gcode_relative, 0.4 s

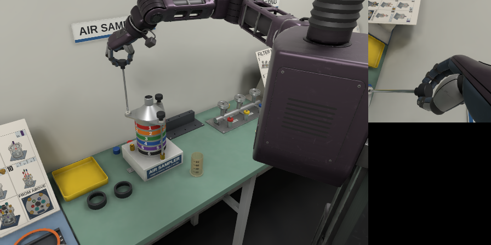R 591 -152 1183, 24 -35 -91, 82 57 0, 21, tips 13 22 104, 20 55 105, 5 56 105, -9 35 47, -18 36 43. Base. Camera 47 478 1487, 39 -75 -54, -88 -47 1

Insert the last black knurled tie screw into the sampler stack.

G91 G1 X0.2 Y0.1 Z-8.6 A0.0 B0.0 C0.0 S5.8
